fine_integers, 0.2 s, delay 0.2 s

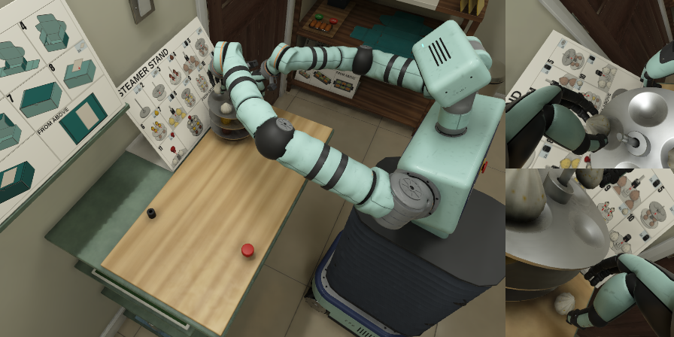R 664 -8 929, 0 0 -100, 99 13 0, 50, tips 13 8 105, 20 71 105, 5 71 106. L 710 110 1026, 0 0 -100, -92 38 0, 27, tips 13 -20 104, 21 -59 105, 5 -59 105. Base. Camera 126 767 1795, 33 -49 -81, -81 -58 1
66385,-819,92880,20694,23637,-65,4983,1281,816,10451,2023,7055,10533,531,7063,10552,70991,11035,102579,17411,-26116,58,2678,1261,-1961,10417,2066,-5906,10521,479,-5892,10452,0,0,0

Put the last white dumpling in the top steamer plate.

66306,-882,89268,20683,23631,42,4264,1281,1416,10451,2023,6505,10533,531,6463,10552,70974,11128,100540,17413,-26112,48,1228,1311,-2411,10367,2016,-5656,10471,479,-5691,10401,20,-4,5
